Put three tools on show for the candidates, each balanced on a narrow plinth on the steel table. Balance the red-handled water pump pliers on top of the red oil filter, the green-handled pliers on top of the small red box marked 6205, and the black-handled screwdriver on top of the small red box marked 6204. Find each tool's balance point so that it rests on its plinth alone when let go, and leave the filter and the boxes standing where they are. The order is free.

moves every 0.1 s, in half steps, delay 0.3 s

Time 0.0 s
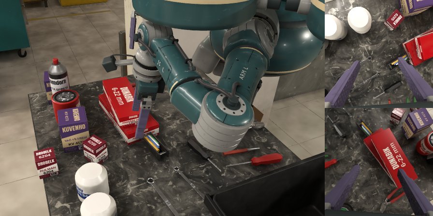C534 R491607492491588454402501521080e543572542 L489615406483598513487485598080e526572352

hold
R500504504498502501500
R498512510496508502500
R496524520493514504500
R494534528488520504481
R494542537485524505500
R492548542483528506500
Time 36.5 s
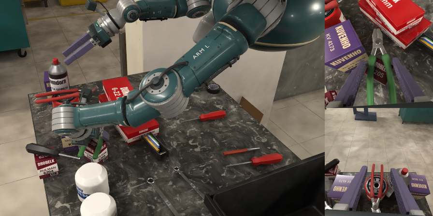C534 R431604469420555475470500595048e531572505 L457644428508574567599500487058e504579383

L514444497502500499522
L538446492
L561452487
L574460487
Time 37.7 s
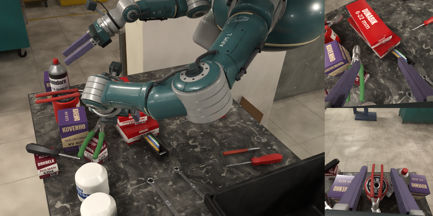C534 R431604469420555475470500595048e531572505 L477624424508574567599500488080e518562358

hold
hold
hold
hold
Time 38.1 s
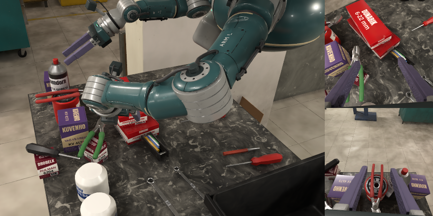C534 R431604469420555475470500595048e531572505 L477624424508574567599500488080e518562358

hold
hold
hold
hold
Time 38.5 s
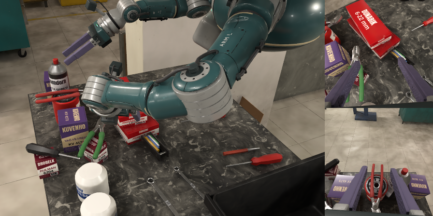C534 R431604469420555475470500595048e531572505 L477624424508574567599500488080e518562358

done
